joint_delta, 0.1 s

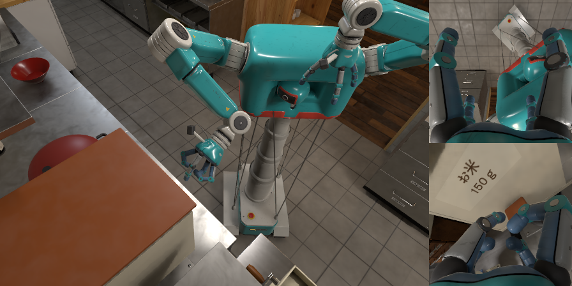R joints 125 66 -129 125 50 -88 -49, 503 -392 395, 64 -64 -42, -29 30 -91, 6, tips 0 0 123, 20 0 91, 0 20 91, -20 0 91. L joints 132 33 -68 83 -47 105 -2, 290 -4 582, 0 0 -100, 0 -100 0, 126, tips 0 73 123, 73 0 123, 0 -73 123, -73 0 123. Torso joints 595. Camera 925 -334 1112, -61 2 -79, -2 100 4

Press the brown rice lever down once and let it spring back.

R459538549466522534436501t500500499i500500500m500500500r500500500 L499501500502500499501500 T501
